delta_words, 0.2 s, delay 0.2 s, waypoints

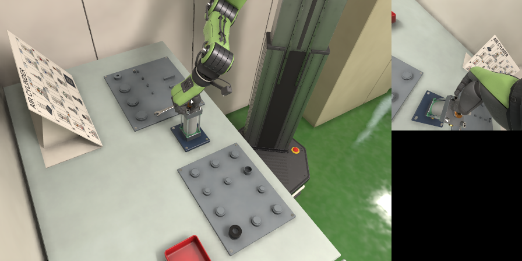R -2 719 682, 10 96 26, -95 17 -27, 8, tips 15 30 124, 15 63 125, 6 44 74, -10 40 66. Base. Camera 881, 2 77 64, 100 -3 0

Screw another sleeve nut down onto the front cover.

R right 0 tipaway 2 ccw 15 tipleft 2 close 1t500500500i500499500m500500500r500500500 B500500500
